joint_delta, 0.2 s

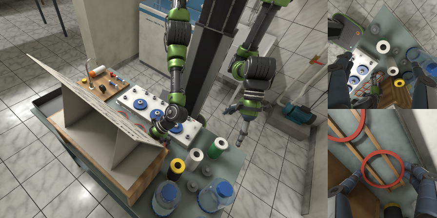R joints -33 43 20 -46 -56 -87, 616 54 20, 0 0 -100, -82 57 0, 88, tips 0 -52 145, 12 53 146, -12 53 146. L joints 9 2 124 -13 -88 -163, 488 311 254, 0 0 -100, 87 50 0, 126, tips 0 75 145, 12 -74 147, -12 -74 147. Torso joints 741. Base. Camera 971 207 750, -60 -25 -76, -51 85 12

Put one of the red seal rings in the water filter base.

R500484540511483480485t500509500i500492500m500492500 B500500500
